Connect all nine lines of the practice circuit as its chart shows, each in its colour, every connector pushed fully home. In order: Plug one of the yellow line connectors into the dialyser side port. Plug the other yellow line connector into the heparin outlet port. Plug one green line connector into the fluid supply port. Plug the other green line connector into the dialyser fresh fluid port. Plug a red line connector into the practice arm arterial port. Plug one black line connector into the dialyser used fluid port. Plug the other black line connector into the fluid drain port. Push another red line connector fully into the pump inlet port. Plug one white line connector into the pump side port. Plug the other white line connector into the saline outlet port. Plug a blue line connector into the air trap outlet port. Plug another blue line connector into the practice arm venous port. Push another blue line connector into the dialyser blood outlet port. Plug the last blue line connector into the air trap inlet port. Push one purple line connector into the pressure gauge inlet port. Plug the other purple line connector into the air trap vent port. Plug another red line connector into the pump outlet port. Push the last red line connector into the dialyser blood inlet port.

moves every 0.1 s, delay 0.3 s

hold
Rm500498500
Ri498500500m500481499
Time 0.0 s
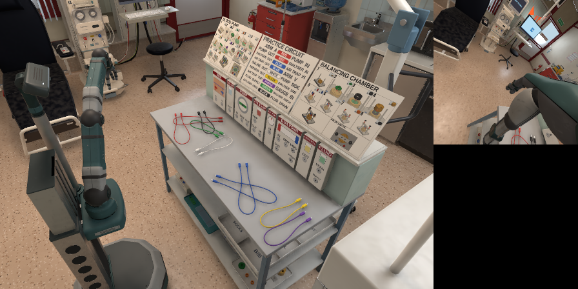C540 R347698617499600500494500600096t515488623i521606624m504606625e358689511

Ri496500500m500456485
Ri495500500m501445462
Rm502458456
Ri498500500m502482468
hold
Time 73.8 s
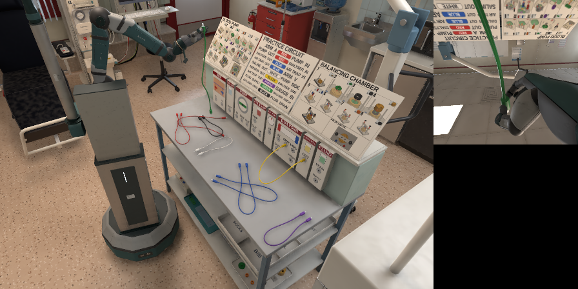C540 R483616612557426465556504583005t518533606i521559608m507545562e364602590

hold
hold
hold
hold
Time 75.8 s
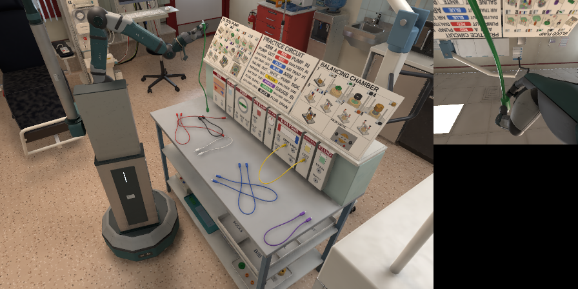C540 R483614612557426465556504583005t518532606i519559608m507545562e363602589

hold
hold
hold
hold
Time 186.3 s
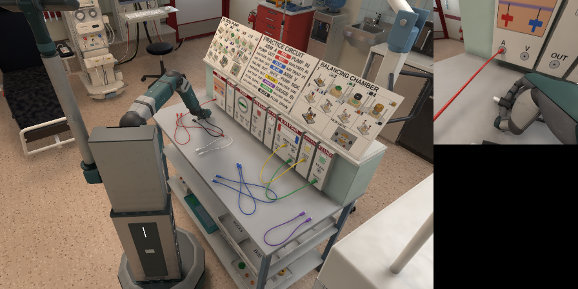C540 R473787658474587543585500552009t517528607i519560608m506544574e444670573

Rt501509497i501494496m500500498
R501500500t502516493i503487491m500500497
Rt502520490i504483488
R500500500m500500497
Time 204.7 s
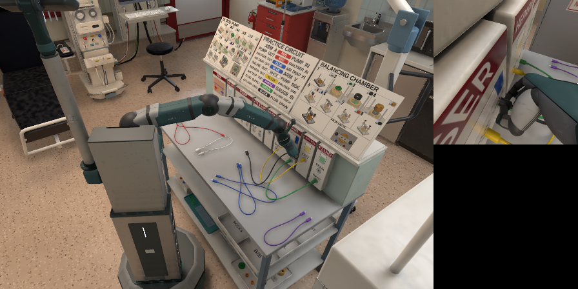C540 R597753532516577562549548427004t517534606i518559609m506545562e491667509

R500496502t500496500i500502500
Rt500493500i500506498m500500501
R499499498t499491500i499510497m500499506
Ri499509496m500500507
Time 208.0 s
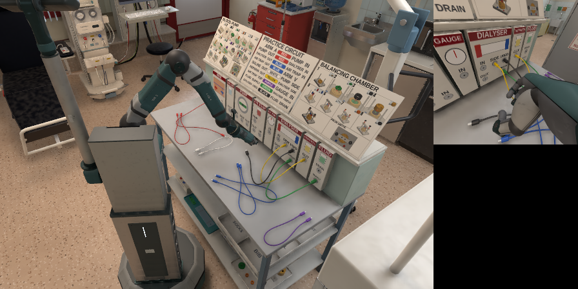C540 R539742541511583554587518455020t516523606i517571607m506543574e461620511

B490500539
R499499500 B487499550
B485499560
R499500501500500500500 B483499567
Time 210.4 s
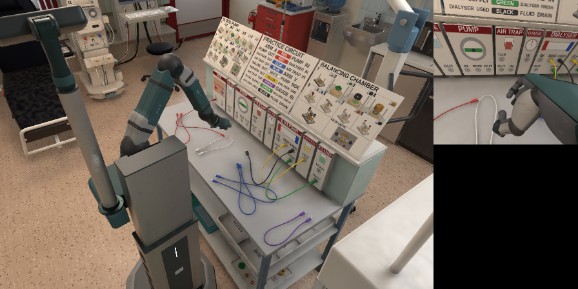C540 R508742563480583551598518510020t516523606i517571607m506543574e462620492

B452501484
B463500488
B476500493
B490500497
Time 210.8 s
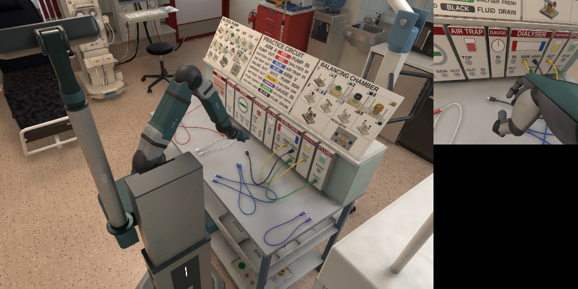C540 R532742536483583553598518504020t516523606i517571607m506543574e479620471

hold
hold
hold
hold
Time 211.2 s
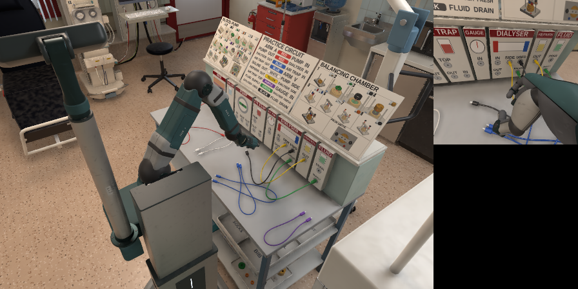C540 R537742529483583553598518503020t516523606i517571607m506543574e483620466

hold
hold
hold
hold
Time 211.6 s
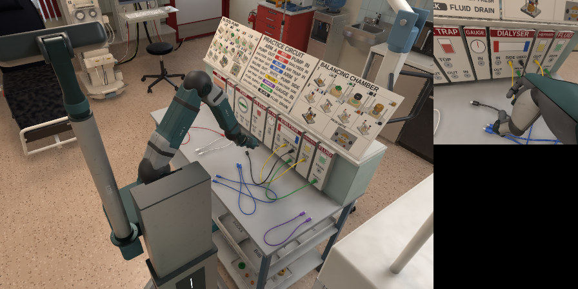C540 R537742530483583553598518503020t516523606i517571607m506543574e483620466

R502507513500496497500
R504515528500492495500
R507521538500490493500
R508525541500489492500
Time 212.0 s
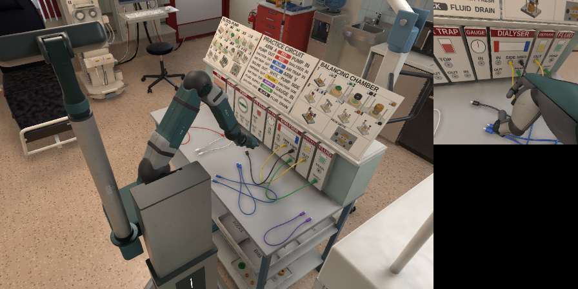C540 R537742530484583553598517504020t516523606i517571607m506543574e484621467

R507529540500489492500
R505532536500491493500
R506538529500493494500
R506543521501495496500
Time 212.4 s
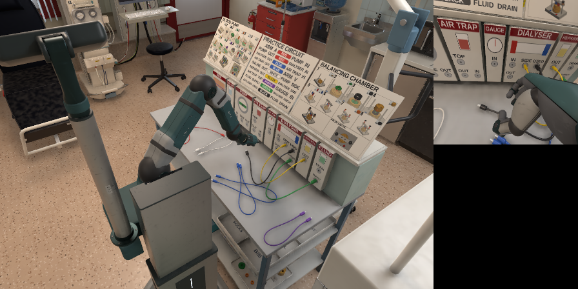C540 R539752546484585549598507519020t516523606i517571607m506543574e489634478

R506541512501498497500
R505535504
R505528500
R504520499
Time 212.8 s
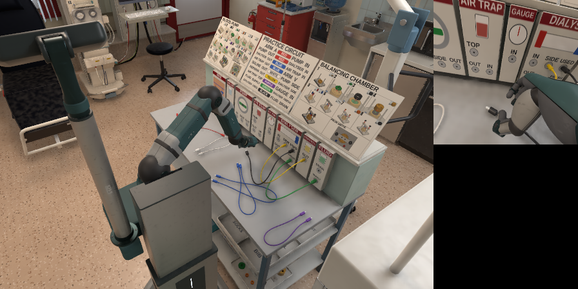C540 R541768557486587548596500528020t516523606i517571607m506543574e494651487

R502511499
hold
hold
hold
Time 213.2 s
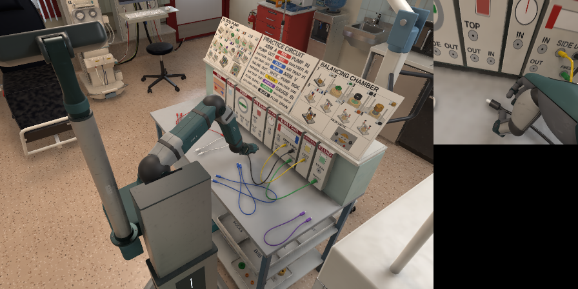C540 R543779558487587548596499528020t516523606i517571607m506543574e497659490

hold
R501504506
R502507512500499500500
R501509515500498500500
R501508514
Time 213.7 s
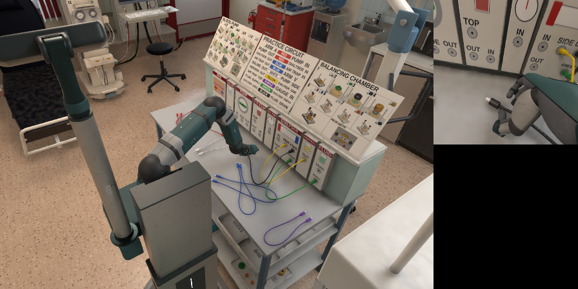C540 R543780559487586548596499528020t516523606i517571607m506543574e497659490

R501510508500499500500
R500511504
R500510502
R500507501
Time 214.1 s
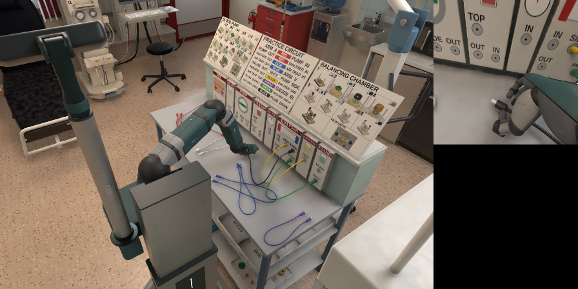C540 R544784564486587548596499530020t516523606i517571607m506543574e496665492

R500504500
hold
hold
Rt501504500i501495500
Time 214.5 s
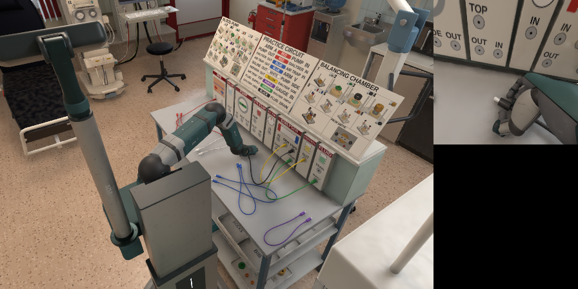C540 R544787565486587548595499530020t517523606i517571607m506543574e497668493

R501502500
hold
R500501500i500495500
Rt499502501
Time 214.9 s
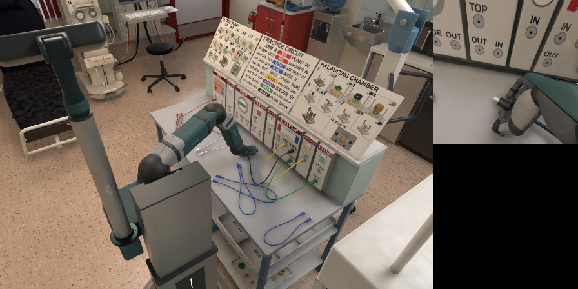C540 R544787565486587548595499530015t518525606i517568607m506543574e497668493

Rt499497501i500495501
Ri501495500
Ri501495500
Ri500495500
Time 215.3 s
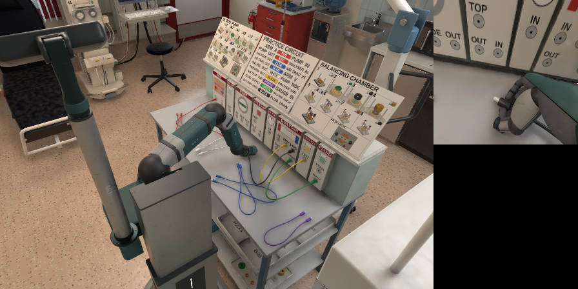C540 R544787565486587548595499530011t518527606i518563608m506543574e497668493

R500501500i500495500
Ri500495500
Ri500495500
Rt499500500i500499500
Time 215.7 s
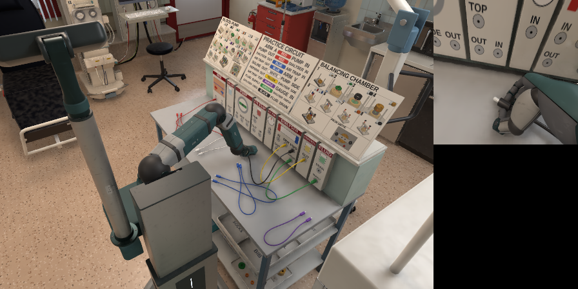C540 R544787565486587548595499530010t517525606i518557608m506543574e497668493

Rt500507498i501494496m500500499
Rt501515495i503488491m500500497
Rt502520492i504484488
Rt501517492i504483488m500500497
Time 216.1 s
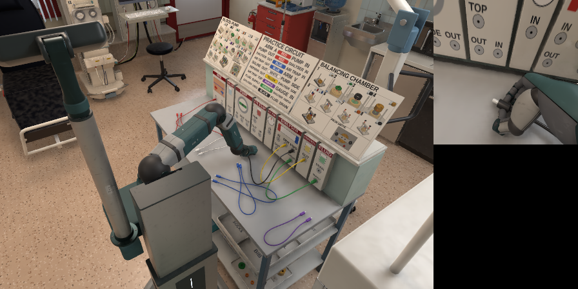C540 R544787565486587548595499530007t518527606i519555608m506543573e497668493

Rt501517491i505480487m500500497
Rm500500497
Rm500500497
hold
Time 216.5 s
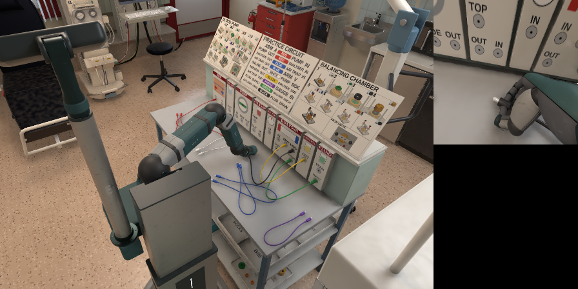C540 R544787565486587548595499530004t518531606i518556608m506543570e497668493

Rm500500497
R499502500
Rm500500497
hold
hold
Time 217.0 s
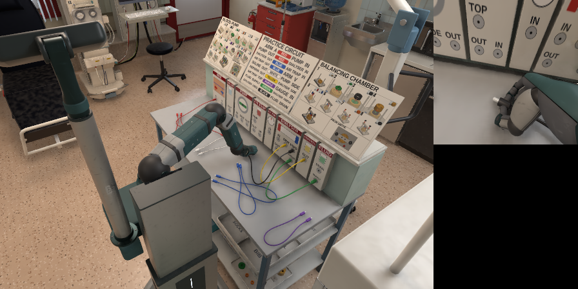C540 R544787565486587548595499530004t518531607i518557609m506544565e497668493

R499495498501500499500m500501499
R499487496503500497500
R500477494506501495500t500513492i504479486m500501499
R501470491508503496500t500509494i504483489m500501499
R505464488509507501500t499505496i503486492
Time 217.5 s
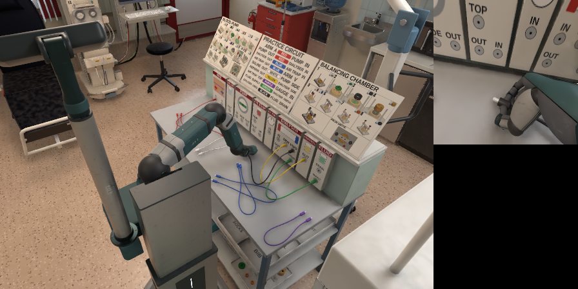C540 R544785564487586549595497530004t518532607i518557609m506544563e497666492

R508462486510511505500t499507495i503484490
R510465485510513508500t500509494i504481488
R510468484509513510500t500511493i505480486
R509471485509513511500t500510493i504480486
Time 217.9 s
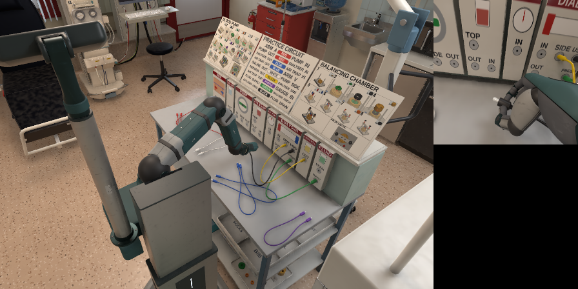C540 R546772560493580560597492522005t518532607i518557610m506545562e496655488

R508472485509513511500t500507495i504483489
R508472484509513511500t500506495
R509472483509513510500t499505496i503485490
R511473481508513510500
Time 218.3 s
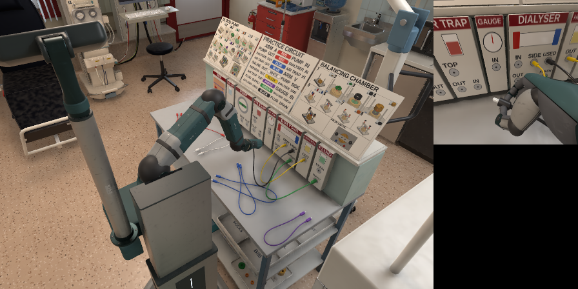C540 R550758554494569572600505503005t518532607i518557610m506545562e495644482

R514475479508514510500t499504497i503485491
R517478477508514509500
R519481474508514509500
R522484470508515508500
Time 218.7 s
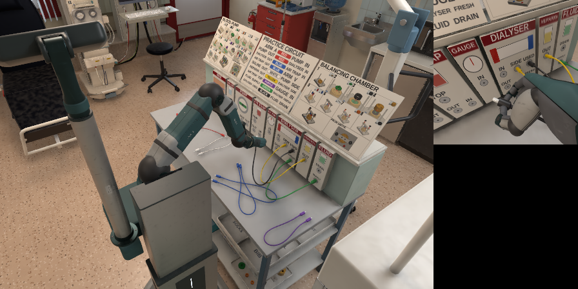C540 R554746547500559581596521485005t517532607i519557610m506545562e494635475

R524487466508516508500
R527491462507516507500
R530494458507516506500
R533495456507517506500t500504496
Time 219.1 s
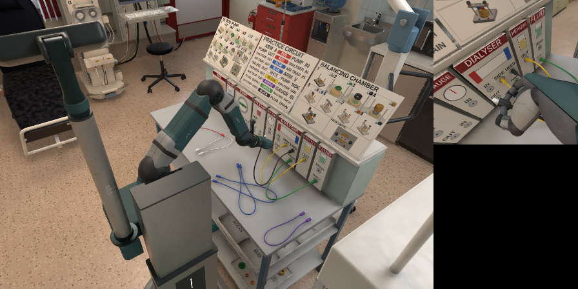C540 R563737536511549586587536468005t517531607i519557610m506545562e494629467

R534496455506517506500
R535499456505516506500t501506495i503484489
R536503457503514506500t501508495i503482488
R537507457500512507500t501510494i504480486
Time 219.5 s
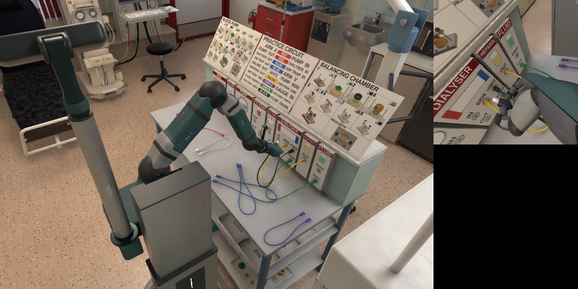C540 R577734518528542586573549453005t517531607i519557610m506545562e498628460

R538510458497510508500t500508495i504482488
R538517462492505509500t500510494i504481487
R537523468489500511500t501512493i505479485
R534525477488496512500t501514491i505478483
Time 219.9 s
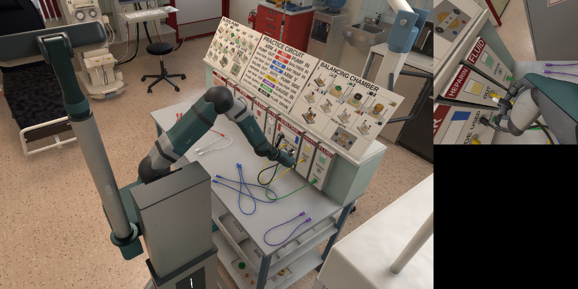C540 R595737499541544580556557440005t518531607i518557610m506545562e504631453

R531523486488493511500t501515491i506477482
R526519494489491511500i505478483
R521516500490490510500t500515491
R516512503492491507500
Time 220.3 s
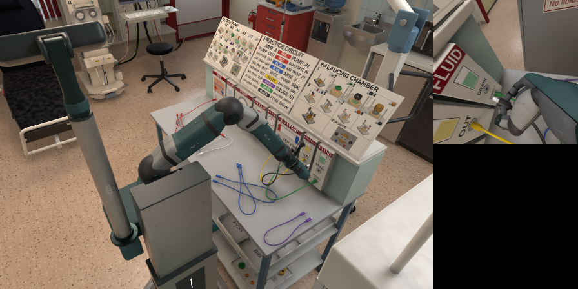C540 R607746490531561573549555433005t518531607i518557609m506545562e514642450

R511509503495493505500
R505504502
hold
R500499500500500500500t500513492i505479484
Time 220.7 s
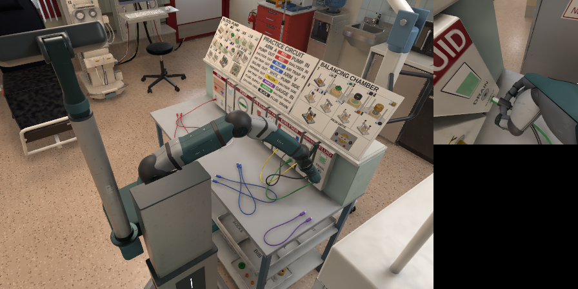C540 R615753490513573567552552432005t518532607i519557609m506545562e520654451

Rt500509495i504482488
R500500500t499504497i503486491m500500499
hold
Rm501500500
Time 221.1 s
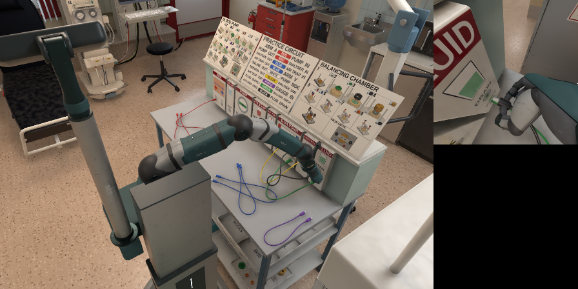C540 R616754490511574566552552432005t518532607i518557609m506545562e520655451

Rm500500501
hold
R501501501
R503502503
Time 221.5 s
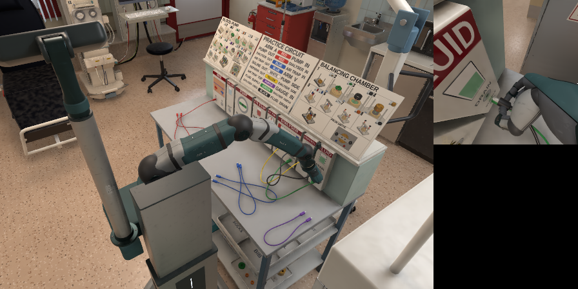C540 R616754490511574566552552432005t518531608i518557610m507545562e520655451

R503501504
R503500503
R503499503
R504500502
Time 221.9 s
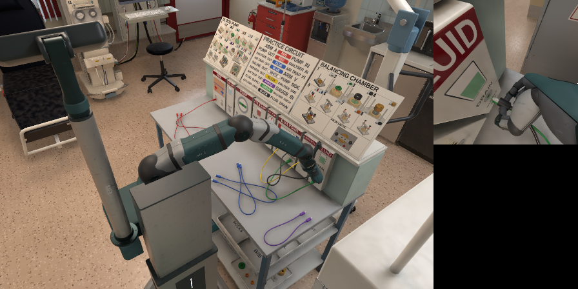C540 R617755491511574566552552432005t518531608i518557610m506545562e521656452

R504501502
R504501503500500500500
R503500503
R503500502
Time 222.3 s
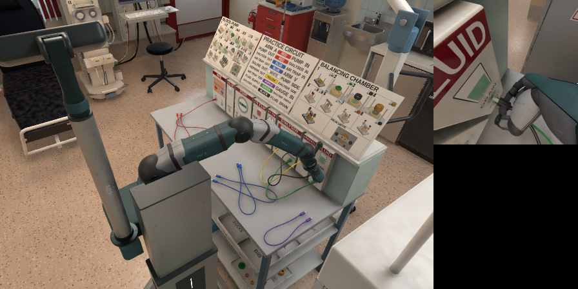C540 R618755492511574566552553433005t518531608i518557610m506545562e521658452

hold
hold
Rt499506495i504484489
Rt499508494i504482487
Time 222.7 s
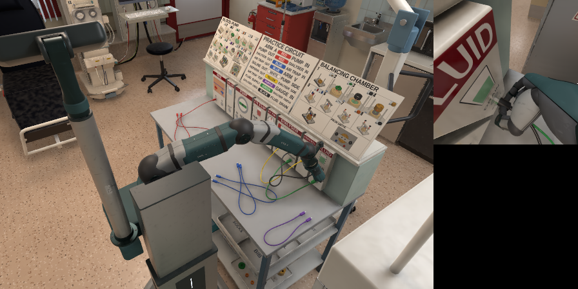C540 R619755493511574566552553433005t518531608i518557609m506545562e522660453

Rt499507495i504483489
Rt498504497i503486491
hold
R501499501
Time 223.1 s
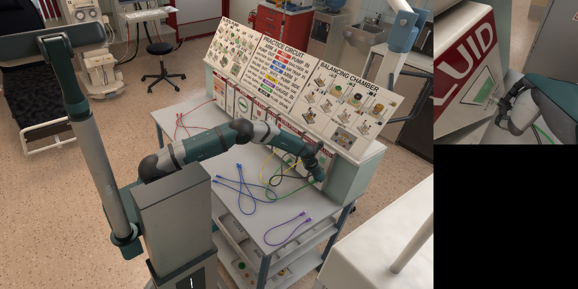C540 R619755493511574566552553433005t518531607i518557609m506545562e522660453

R502497501
R503496503t499506495i503485490
R504496504t499508495i503483489
R505496505t500510493i504481487
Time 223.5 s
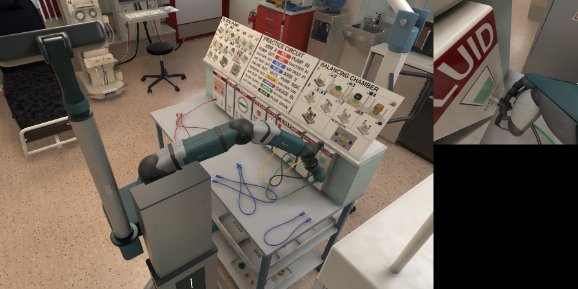C540 R619754493511574566552553433005t517531608i519557609m506545562e522660453

R505496505t500512493i504480486
R506496506t500513491i504478484
R507497507t501515490i505478483
R507496506500499499500
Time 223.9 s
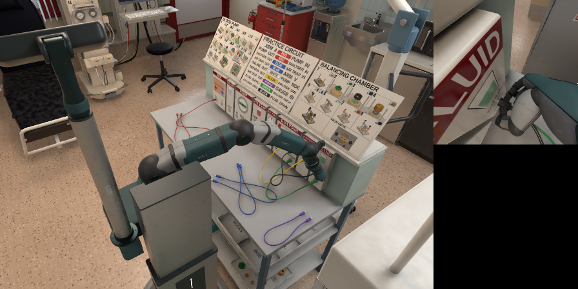C540 R621754494510574566551553432005t517531607i518557609m506545562e522662453

hold
R504496504t501514491
hold
hold
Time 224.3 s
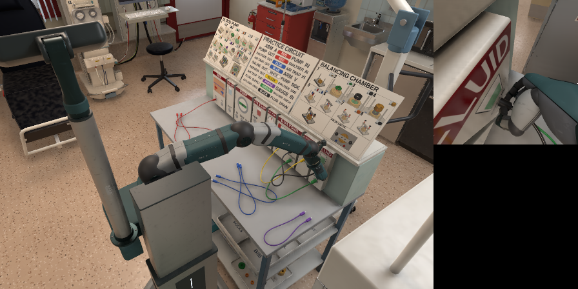C540 R622754495510574566551553433005t517532607i518557609m506545562e523664453

R502496504t501508496i503487493
R501496503500500500500t501500500i500499500
R500496503t500498500i500501500
R500497502t500495500i500503499
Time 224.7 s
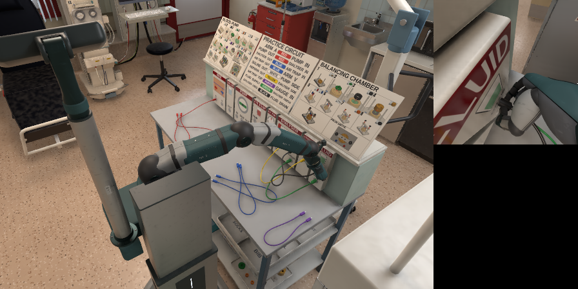C540 R622754495510574566551553433005t517532607i518557609m506545562e522663453

R499498501t499490499i499511498m500499503
R498499500t499491499i499513497m500499506
Rt500496499i499511497
Ri499503499m500500506
